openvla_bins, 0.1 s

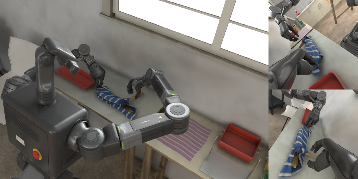R -4 28 1342, -16 77 62, -57 -58 58, 34, tips 15 22 125, 24 71 125, 6 71 125, -10 40 66, -21 39 59. L -225 -26 1465, -1 79 61, -75 -41 52, 0, tips 13 -45 124, 25 -51 126, 7 -54 127, -10 -43 56, -22 -42 51. Base. Camera 1757, 7 -77 -64

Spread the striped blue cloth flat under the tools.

125 127 129 127 122 123 89 128 128 128 128 128 128 128 128 128 128 128 128 128 128 128 128 128 128 128 128 128 0 128 128 128 128 128 128 128 128 128 128 128 128 128 128 128 128 128 128
